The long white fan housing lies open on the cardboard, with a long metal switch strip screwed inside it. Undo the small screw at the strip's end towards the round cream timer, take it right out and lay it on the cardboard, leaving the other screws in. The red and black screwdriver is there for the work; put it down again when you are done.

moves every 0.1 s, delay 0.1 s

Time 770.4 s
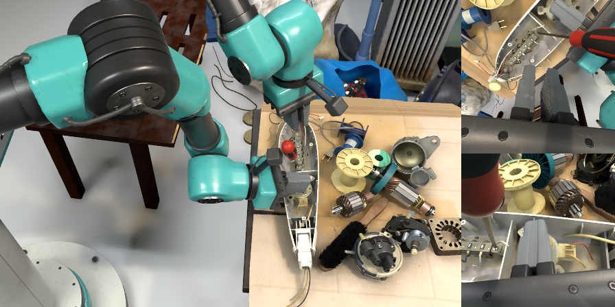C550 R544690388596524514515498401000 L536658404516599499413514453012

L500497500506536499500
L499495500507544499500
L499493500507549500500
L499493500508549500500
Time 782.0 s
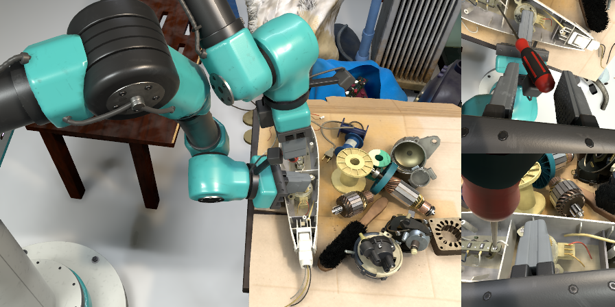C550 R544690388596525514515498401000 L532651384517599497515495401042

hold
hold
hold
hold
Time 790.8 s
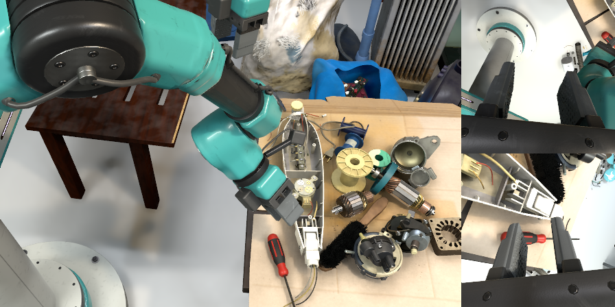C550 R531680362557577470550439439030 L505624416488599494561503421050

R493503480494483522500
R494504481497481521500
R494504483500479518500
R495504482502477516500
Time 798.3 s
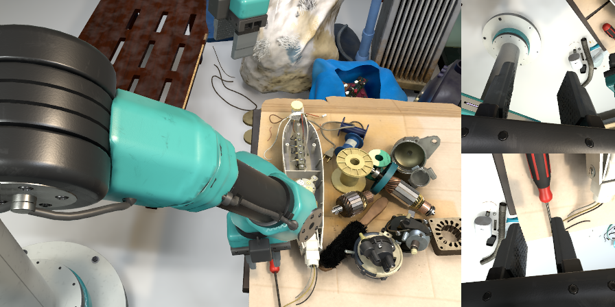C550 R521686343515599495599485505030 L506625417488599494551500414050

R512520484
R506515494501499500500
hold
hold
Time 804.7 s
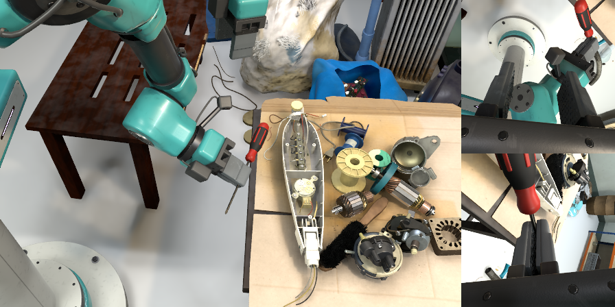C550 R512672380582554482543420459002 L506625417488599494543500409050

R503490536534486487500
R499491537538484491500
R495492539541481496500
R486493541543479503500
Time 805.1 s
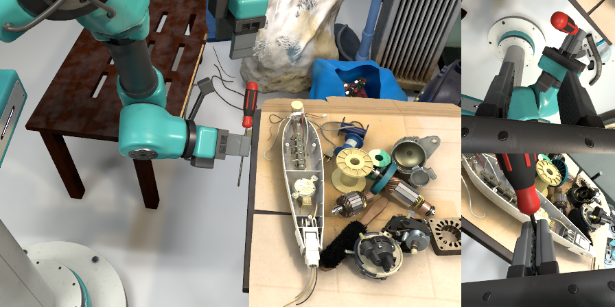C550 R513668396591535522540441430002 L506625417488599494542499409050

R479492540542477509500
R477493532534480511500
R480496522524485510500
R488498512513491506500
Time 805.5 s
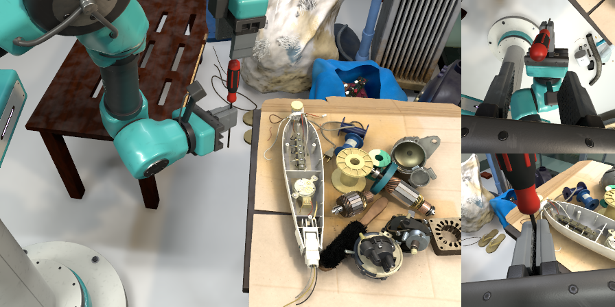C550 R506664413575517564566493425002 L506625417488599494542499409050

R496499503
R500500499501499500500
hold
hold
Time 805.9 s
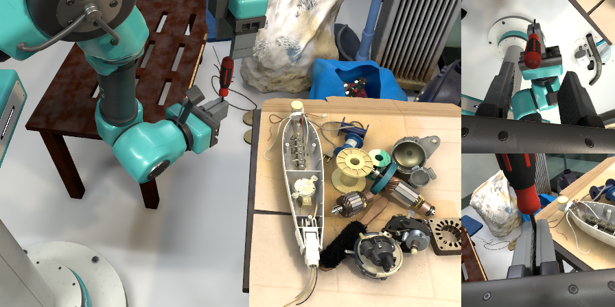C550 R502664416568513572572505431002 L506625417488599494543499409050

L498508502500500500492
L496518503
L495529503
L495535501
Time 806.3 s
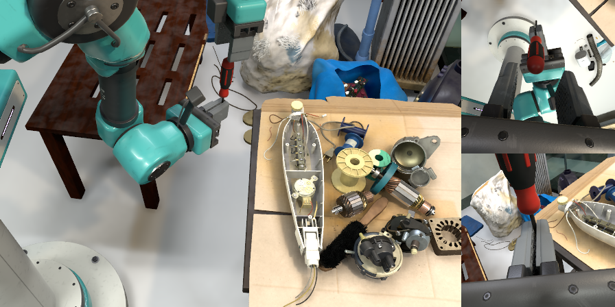C550 R502664416568513572572505431002 L505629418488599494542500409042

L496531499
L497522498
L498511499
L500504500
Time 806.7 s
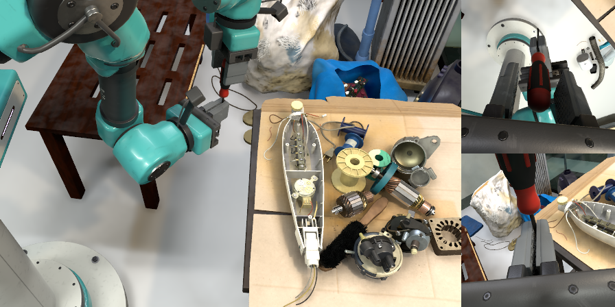C550 R502664416569513572572505431002 L503642417488599494542500409042

hold
hold
L499503500500500500490
L498508499
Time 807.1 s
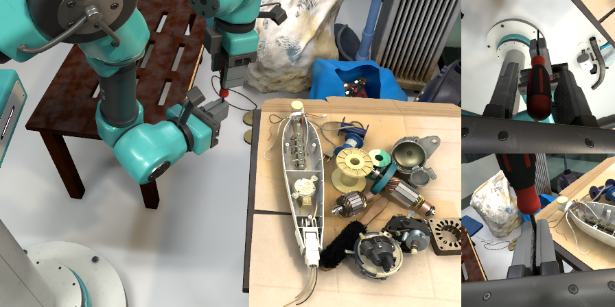C550 R502664416568513572572505431002 L503643417488599494542500409042

L498510499
L498508499
L499507500
L500505500
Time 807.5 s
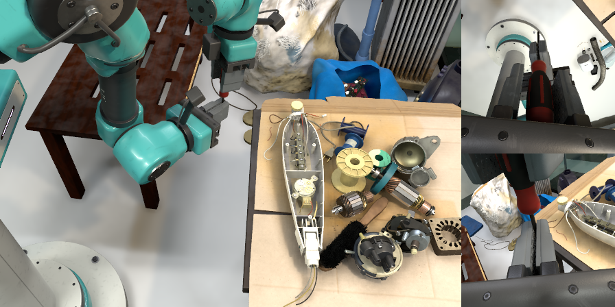C550 R502664416569513572572505431002 L502646417488599494542500409032

L500503500
hold
L499501500500500500468
hold
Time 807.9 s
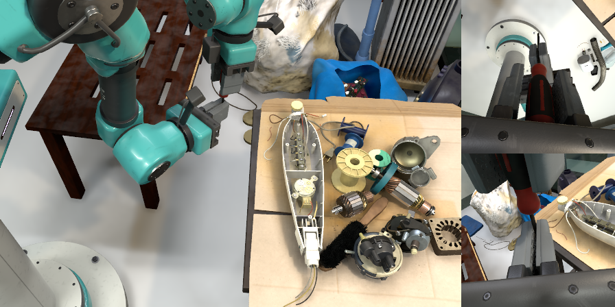C550 R502664416568513572572505431002 L502648417488599494542500409032

hold
L500501500
hold
hold
R500499500500501500521
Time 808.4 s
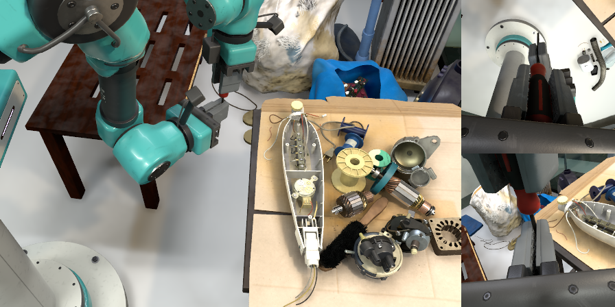C550 R502664416568513572572505431002 L502648417488599494543500409021

hold
hold
R499500499
R495500492
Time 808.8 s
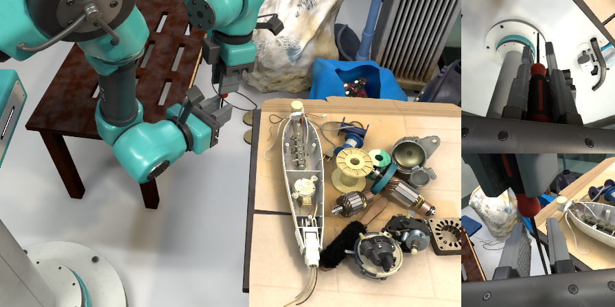C550 R502664416569513571571504430024 L502648417488599494543500409021

R491500485
R495501477499502500500
R504503472499506500500 L502499499
R517507470498510501500 L512498495501501497500
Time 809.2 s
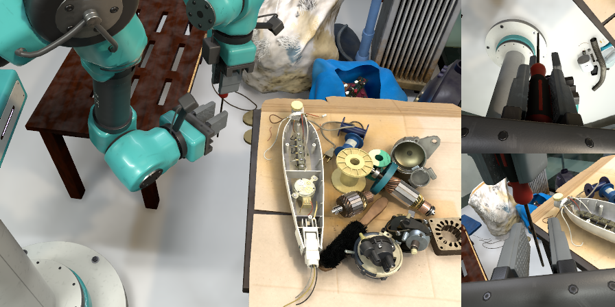C550 R500664410570513570570504429023 L502648417488599494543499409021

R528511472497513501500 L524497490501503494500
R533513473496514501500 L537497485501505491500
R534514475495514502500 L547499482502506488500
R535516477495515503500 L551507481503508487500
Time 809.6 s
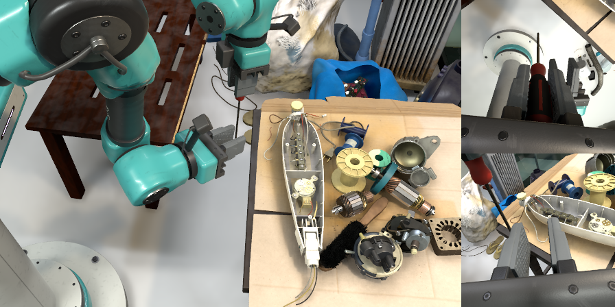C550 R511668397581517556557501418023 L512647413496600496538498408021

R536517481495515504476 L548514482503509488500
R538518486495515506500 L538516485502507490500
R539518492496515507500 L526513489501505493500
R537518498498514508500 L514508495500503496500
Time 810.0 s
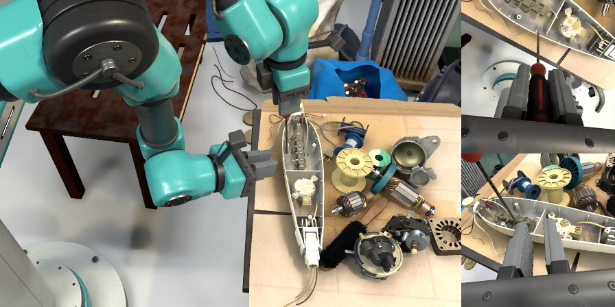C550 R527676388590526535537498407011 L533652406512599500527496404021

R534516502499513509500
R527512504500510508500
R518508503501507506500
R509504502
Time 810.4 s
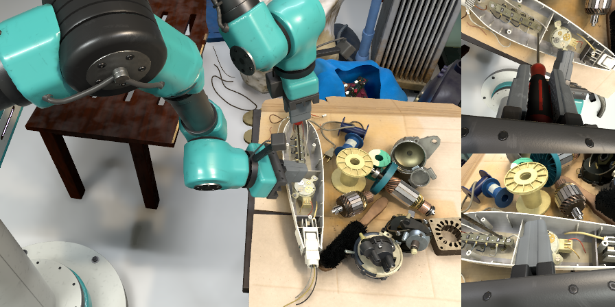C550 R542683389591537518520499402000 L536654404516599499524495403021

hold
hold
hold
R502505499
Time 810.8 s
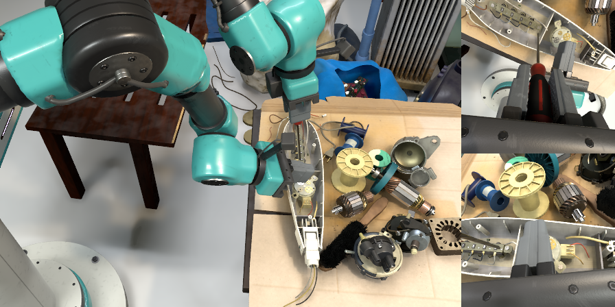C550 R544684389591539515517500401000 L536654404516599499524495403021

R505514497
R506517497
R503513499
R500510500
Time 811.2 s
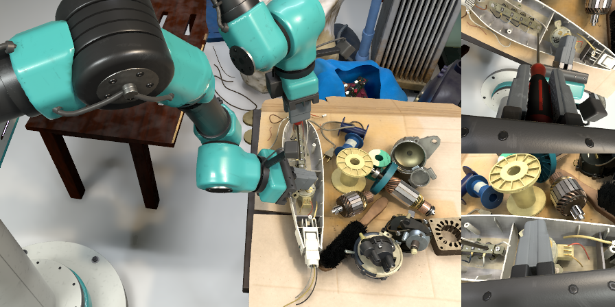C550 R546689388591539515517500401000 L536654404516599499524495403021

R500508500
R500508500
R499509500
hold
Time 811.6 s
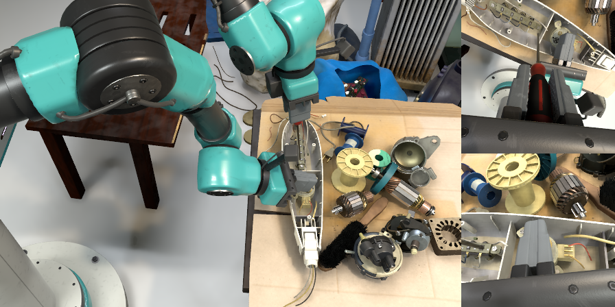C550 R546690388591538515517500401000 L536653404516599499524495403021

R498510499
R498509499500500500500
R497509500499500498500
R496509500499500496500
R496509500500500495500
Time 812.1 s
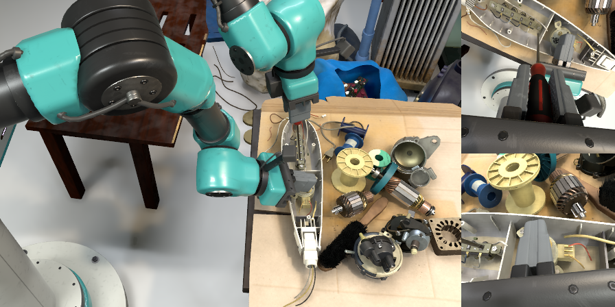C550 R546690388592536515516500401000 L536653404516599499524495403021

R496508499500500496500
R496508500499500496500
R496508500499500497500
R497508500500500499500
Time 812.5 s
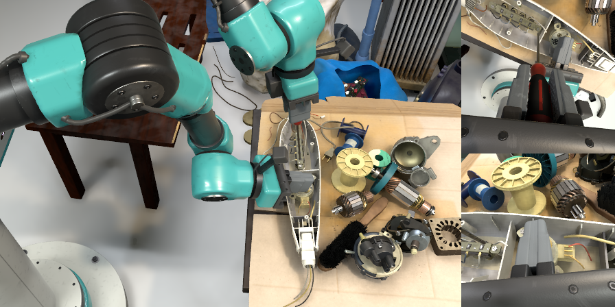C550 R545690388595527515516498401000 L536653404516599499524495403021

hold
R499509499
hold
hold
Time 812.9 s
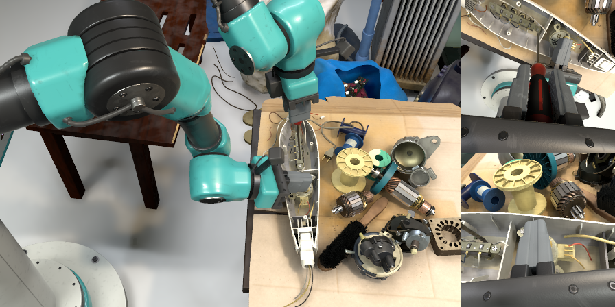C550 R544690388596525515516498401000 L536653404516599499524495403021

L500505500
L500510501
L500511501
L501507500
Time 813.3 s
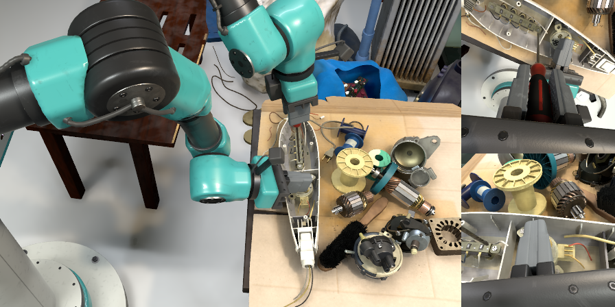C550 R544690388596525515516498401000 L536656405516599499524496403021

L501505500
L501504500
L501503500
L501502500
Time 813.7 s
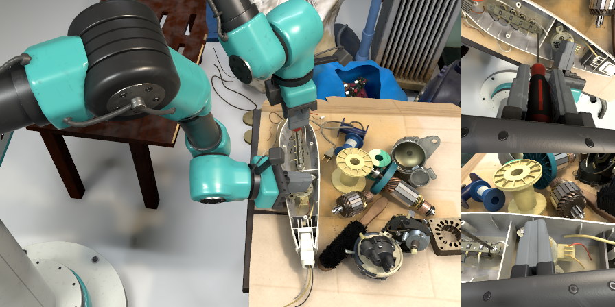C550 R544690388596525515516498401000 L536658405516599499524495403021

L500502500
L500502500
hold
hold
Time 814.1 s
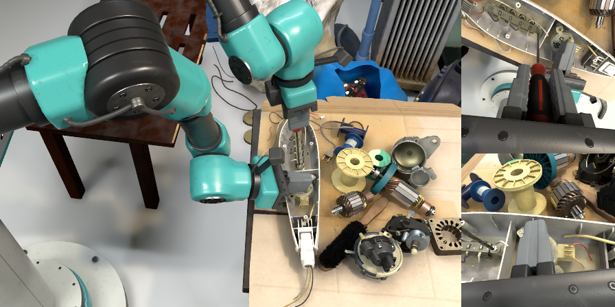C550 R544690388596525515516498401000 L536658405516599499524495403021

L501502500
L501501499
L502501499
L502501499500501500500
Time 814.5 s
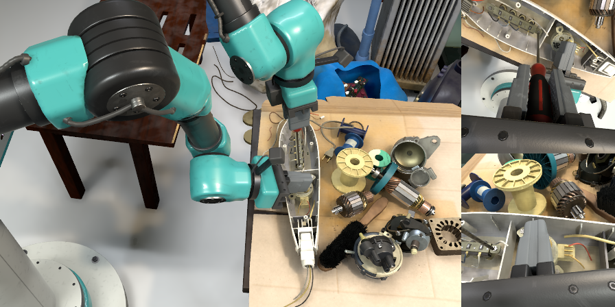C550 R544690388596525515516498401000 L536658404516599499524496403021

L502501499501507499500
L502501499502510499500
L502501499499495500500
L501500499497482500500
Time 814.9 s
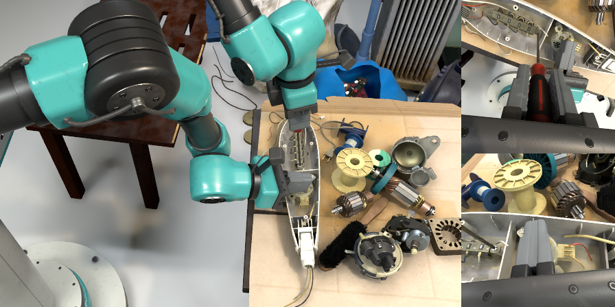C550 R544690388596525515516498401000 L537659404515599500516497401021

L501500499499497499500
L501500500502515499500
R498509500 L501501500500503499500
L501501500497485499500
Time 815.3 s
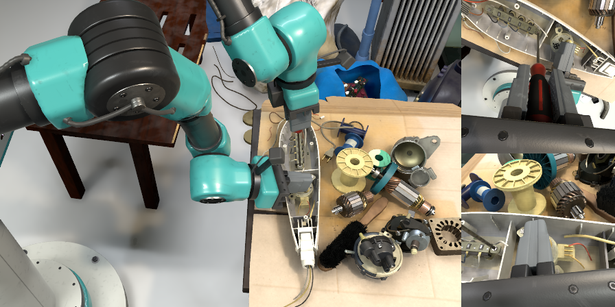C550 R544690388596525515516498401000 L537659404515599500519497402021

L501501500498494499500
L501501500501510499500
L500502500
L499502501499500499500
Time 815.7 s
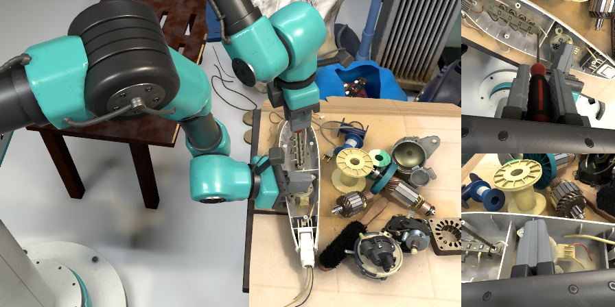C550 R544690388596524515516498401000 L537659404515599500523496403021

L499502501499497500500
hold
L500502500
hold
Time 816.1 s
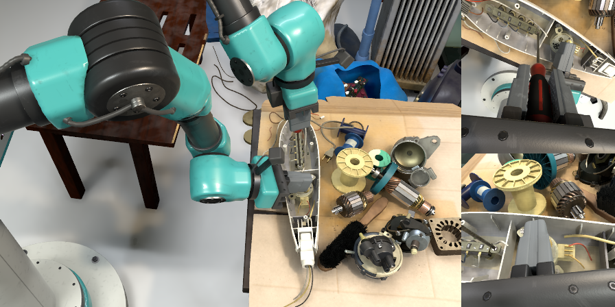C550 R544690388596524515516498401000 L537659404516599500524496403021

L500502500500499500500
L500502500499497500500
L500503500499491500500
L500503500496474500500
L500503500493458501500
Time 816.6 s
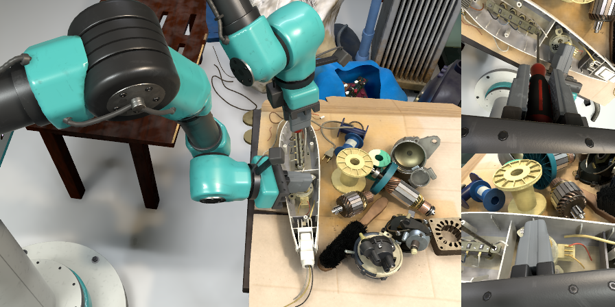C550 R544690388596525515516498401000 L537659404516599500535494406021

L500503501492451501500
L500503500492449501500
L500503500491448501500
L500503500491448501500
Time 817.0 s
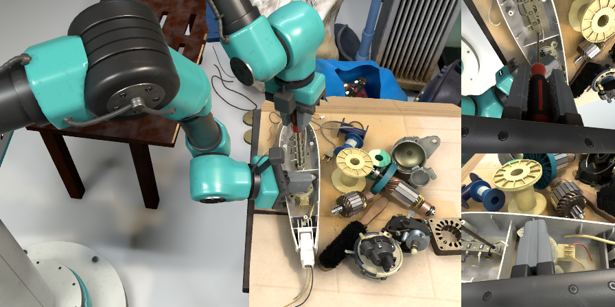C550 R544690388596525515516498401000 L537659404516599500588486454021

L500503500492448501500
L500503500492448501500
L500503500491449501500
L500503500491450500500
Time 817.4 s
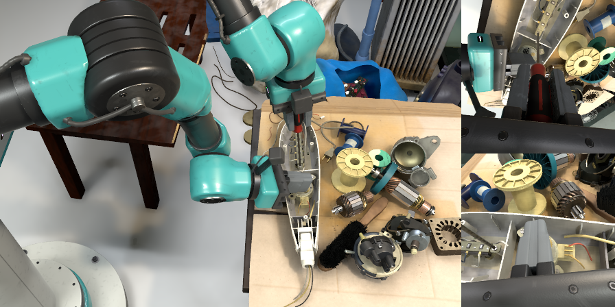C550 R544690388596525515516498401000 L537659404516599500594485532021

L500503500492449501500
L500503500491448501500
L500503500491449500500
L500503500492449500500
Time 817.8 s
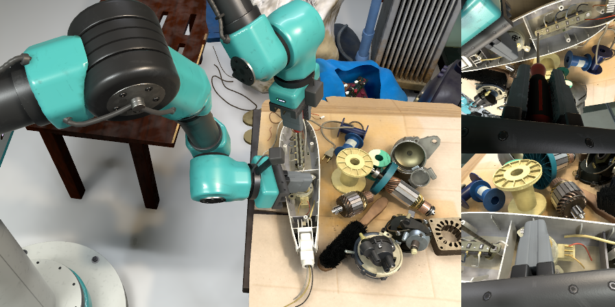C550 R544690388596525515516498401000 L537659404516599499545494589021

L501503500492449501500
L501503500491448501500
L500503500491448500500
L500503500492449500500
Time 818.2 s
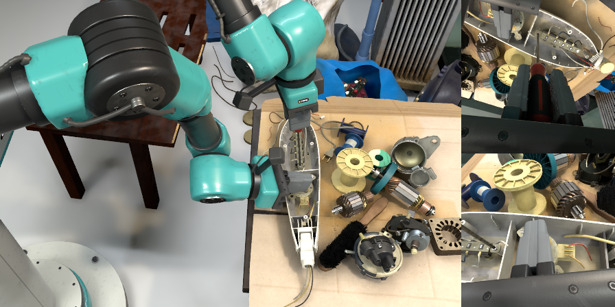C550 R544690388596525515516498401000 L537659404516599499470506595021

L501503500491448500500
L501503500492449500500
L501503500492450500500
L501503500492449500500
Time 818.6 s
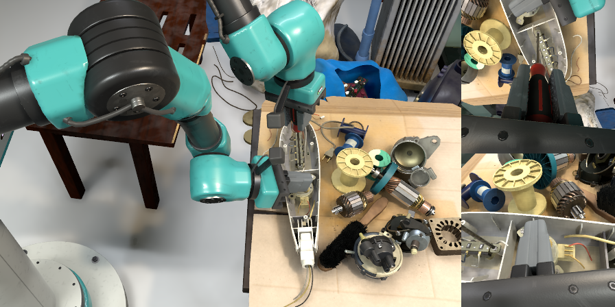C550 R544690388596525515516498401000 L537659404516599499412514546021

L501503500491448500500
L500503500492448500500
L500503500492450500500
L501503500494466500500
